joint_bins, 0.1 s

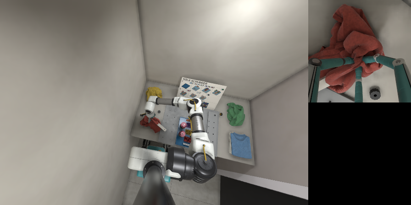R joints 69 6 -112 79 -108 64 -96, 382 101 812, -1 -1 -100, 100 -4 -1, 8, tips 0 -17 196, 11 3 195, -2 -2 199. Torso joints 531. Base. Camera 33 2 2032, 40 7 -92, 16 -99 0

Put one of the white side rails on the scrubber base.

128 128 128 128 128 128 128 79 128 128 128 128 128 128 128 128 128 128 128 128 128
